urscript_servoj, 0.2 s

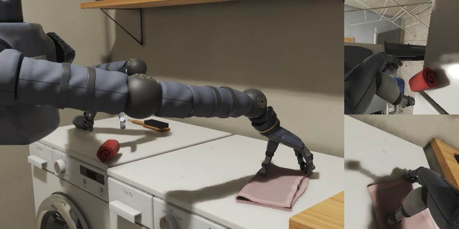R joints 77 -16 -85 23 -117 46 -150, 718 120 20, -1 7 -100, 96 29 1, 96, tips 15 -12 123, 21 106 124, 4 107 125, -13 107 122, -28 104 102. L joints -44 64 42 132 124 -109 -145, 198 305 101, 12 -58 -81, 98 20 0, 84, tips 15 3 124, 21 -96 125, 4 -96 125, -12 -97 122, -27 -96 107. Torso joints 681. Camera 519 -1024 405, -8 98 -20, 100 8 -3
servoj([1.3395, -0.2721, -1.4762, 0.4018, -2.0445, 0.8040, -2.6236]) # right
rq_move(0) # right
set_thumb([0.015, -0.012, 0.123]) # right
set_index([0.021, 0.106, 0.124]) # right
set_middle([0.004, 0.107, 0.125]) # right
set_ring([-0.013, 0.107, 0.122]) # right
set_little([-0.028, 0.104, 0.102]) # right
servoj([-0.7607, 1.1156, 0.7376, 2.3052, 2.1573, -1.9053, -2.5281]) # left
rq_move(32) # left
set_thumb([0.015, 0.003, 0.124]) # left
set_index([0.021, -0.096, 0.125]) # left
set_middle([0.004, -0.096, 0.125]) # left
set_ring([-0.012, -0.097, 0.122]) # left
set_little([-0.027, -0.096, 0.107]) # left
set_torso([0.681])

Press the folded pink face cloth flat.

servoj([1.3385, -0.2746, -1.4773, 0.3974, -2.0452, 0.8012, -2.6235]) # right
set_thumb([0.016, -0.012, 0.123]) # right
set_index([0.022, 0.106, 0.124]) # right
set_middle([0.004, 0.107, 0.126]) # right
set_little([-0.028, 0.105, 0.102]) # right
servoj([-0.7600, 1.1164, 0.7366, 2.3040, 2.1573, -1.9049, -2.5287]) # left
set_little([-0.027, -0.097, 0.106]) # left
